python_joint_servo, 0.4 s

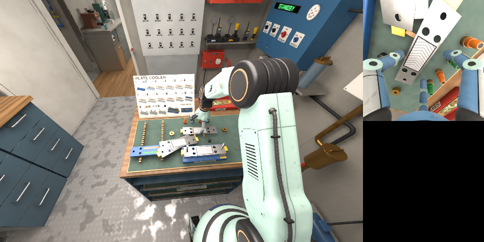R joints -3 38 93 3 45 0, 540 41 62, 0 5 -100, 100 0 0, 90, tips 0 -53 146, 45 27 146, -46 26 147. Torso joints 321. Base. Head -5 49. Camera 46 204 680, 66 -5 -75, -8 -100 0
arm.servo_j([-0.055, 0.661, 1.631, 0.061, 0.781, 0.009])
arm.gripper.move(0.090)
arm.move_thumb(0.000, -0.053, 0.146)
arm.move_index(0.045, 0.027, 0.146)
arm.move_middle(-0.046, 0.026, 0.147)
torso.move(0.321)
base.move(0.000, 0.000, 0.000)
head.move(-0.080, 0.849)

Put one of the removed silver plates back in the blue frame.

arm.servo_j([-0.053, 0.694, 1.637, 0.072, 0.742, -0.005])
arm.move_thumb(0.000, -0.052, 0.146)
arm.move_middle(-0.046, 0.027, 0.147)
